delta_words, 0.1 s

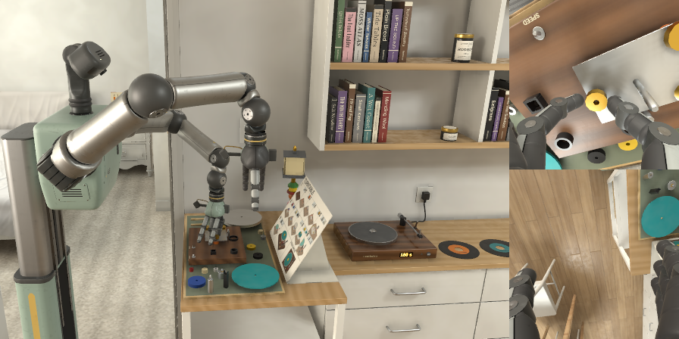R 8 501 1278, 0 100 0, -3 0 100, 126, tips 0 -75 145, 23 74 147, 0 74 147, -23 74 147. L -138 874 1786, -2 100 -5, 37 5 93, 24, tips 0 23 145, 23 -101 130, 0 -19 147, -23 -98 133. Base. Camera 954, 1 32 95, 100 -2 0

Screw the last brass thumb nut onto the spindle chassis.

R right 0 L left 1 down 1 away 1 cw 16 close 11t500495498i500501501m500509497r500497498 B500500500
